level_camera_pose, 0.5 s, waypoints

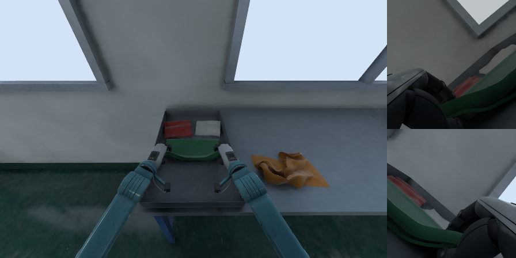R 109 465 376, -16 79 59, -11 -61 78, 19, tips 15 32 124, 21 66 124, 5 66 124. L -118 466 377, 15 79 59, -11 60 -79, 16, tips 15 -34 124, 22 -64 124, 4 -64 124. Base. Head 0 40. Camera 500, 0 64 77, 100 0 0
R527616344484579559489439578019t500500500i500500500m500500500 L471616344515579559489560421016t500500500i500500500m500500500 B500500500 E500500

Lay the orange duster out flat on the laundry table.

R528614336484583554488444582033t500491501i500505501m500505501 L470614337515580559489560421034t500512500i499493501m500493501
